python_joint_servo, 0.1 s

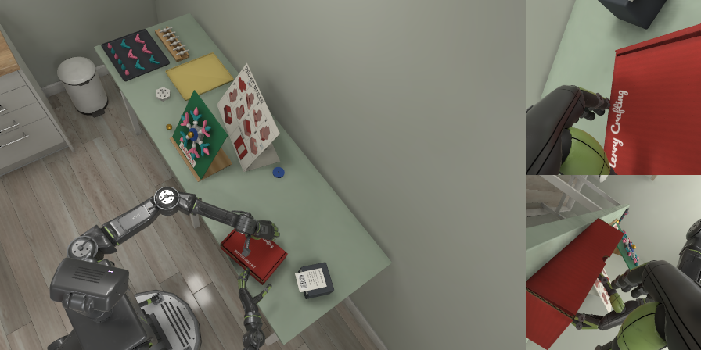R joints 62 68 -83 112 2 14 -21, 513 -154 960, 92 36 -14, -37 92 -7, 86, tips 15 0 126, 21 98 127, 4 103 126, -13 101 122, -28 101 104. L joints 90 8 -94 61 72 -60 18, 631 -5 925, 2 22 -97, -81 58 12, 96, tips 15 11 123, 22 -105 124, 4 -106 125, -13 -106 122, -28 -104 102. Torso joints 396. Base. Camera 224 -346 2444, 34 34 -88, 82 -57 10
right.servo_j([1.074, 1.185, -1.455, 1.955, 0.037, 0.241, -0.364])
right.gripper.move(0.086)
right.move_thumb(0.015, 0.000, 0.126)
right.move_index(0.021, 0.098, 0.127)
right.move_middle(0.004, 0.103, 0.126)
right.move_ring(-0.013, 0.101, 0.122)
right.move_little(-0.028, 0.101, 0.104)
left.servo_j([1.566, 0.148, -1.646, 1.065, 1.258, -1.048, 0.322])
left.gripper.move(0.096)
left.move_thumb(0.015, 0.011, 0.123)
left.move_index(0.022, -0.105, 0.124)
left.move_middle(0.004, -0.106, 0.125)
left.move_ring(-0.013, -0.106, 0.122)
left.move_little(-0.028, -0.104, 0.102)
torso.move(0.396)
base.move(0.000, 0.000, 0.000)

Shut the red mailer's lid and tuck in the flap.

right.servo_j([1.131, 1.179, -1.490, 1.973, -0.015, 0.112, -0.368])
right.gripper.move(0.079)
right.move_thumb(0.015, 0.008, 0.127)
right.move_index(0.021, 0.094, 0.128)
right.move_middle(0.004, 0.098, 0.126)
right.move_ring(-0.013, 0.096, 0.122)
right.move_little(-0.028, 0.097, 0.106)
left.servo_j([1.558, 0.173, -1.643, 1.074, 1.256, -1.035, 0.304])
left.move_thumb(0.012, 0.008, 0.123)
left.move_index(0.022, -0.105, 0.125)
left.move_ring(-0.013, -0.105, 0.122)
left.move_little(-0.029, -0.104, 0.102)
